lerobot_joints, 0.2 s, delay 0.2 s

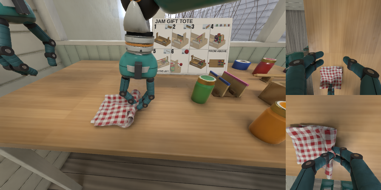R joints 88 26 -80 89 -96 78 -14, 418 44 33, 0 7 -100, 10 -99 -6, 0, tips 0 -8 146, 12 6 147, -12 6 146. L joints 79 79 -66 111 -85 87 50, 421 297 142, 0 0 -100, 100 0 0, 49, tips 0 34 146, 12 -33 146, -12 -32 146. Torso joints 486. Base. Head 5 35. Camera 196 8 219, 82 7 -57, 9 -100 0
{"right_j1.pos": 87.7, "right_j2.pos": 25.7, "right_j3.pos": -80.0, "right_j4.pos": 89.5, "right_j5.pos": -96.4, "right_j6.pos": 77.9, "right_j7.pos": -14.3, "right_grip.pos": 0, "right_thumb_x.pos": 0.0, "right_thumb_y.pos": -7.6, "right_thumb_z.pos": 145.6, "right_index_x.pos": 11.5, "right_index_y.pos": 5.8, "right_index_z.pos": 146.9, "right_middle_x.pos": -11.5, "right_middle_y.pos": 6.5, "right_middle_z.pos": 146.2, "left_j1.pos": 78.7, "left_j2.pos": 78.9, "left_j3.pos": -66.4, "left_j4.pos": 110.9, "left_j5.pos": -84.5, "left_j6.pos": 87.1, "left_j7.pos": 49.6, "left_grip.pos": 39, "left_thumb_x.pos": 0.0, "left_thumb_y.pos": 33.7, "left_thumb_z.pos": 145.5, "left_index_x.pos": 11.5, "left_index_y.pos": -32.5, "left_index_z.pos": 146.4, "left_middle_x.pos": -11.5, "left_middle_y.pos": -32.4, "left_middle_z.pos": 146.4, "t1.pos": 485.7, "forward.pos": 0.0, "left.pos": 0.0, "turn_left.pos": 0.0, "pan.pos": 5.0, "tilt.pos": 35.0}

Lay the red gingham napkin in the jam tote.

{"right_j1.pos": 91.9, "right_j2.pos": 27.5, "right_j3.pos": -76.5, "right_j4.pos": 91.2, "right_j5.pos": -91.7, "right_j6.pos": 82.1, "right_j7.pos": -13.1, "right_grip.pos": 0, "right_thumb_x.pos": 0.0, "right_thumb_y.pos": 3.2, "right_thumb_z.pos": 140.7, "right_index_x.pos": 11.5, "right_index_y.pos": -3.9, "right_index_z.pos": 143.1, "right_middle_x.pos": -11.5, "right_middle_y.pos": -0.8, "right_middle_z.pos": 143.2, "left_j1.pos": 78.6, "left_j2.pos": 78.8, "left_j3.pos": -66.5, "left_j4.pos": 110.9, "left_j5.pos": -84.5, "left_j6.pos": 87.0, "left_j7.pos": 49.5, "left_grip.pos": 39, "left_thumb_x.pos": 0.0, "left_thumb_y.pos": 34.0, "left_thumb_z.pos": 145.6, "left_index_x.pos": 11.5, "left_index_y.pos": -32.3, "left_index_z.pos": 146.4, "left_middle_x.pos": -11.5, "left_middle_y.pos": -32.3, "left_middle_z.pos": 146.5, "t1.pos": 485.8, "forward.pos": -0.1, "left.pos": 0.0, "turn_left.pos": 0.0, "pan.pos": 4.9, "tilt.pos": 35.0}
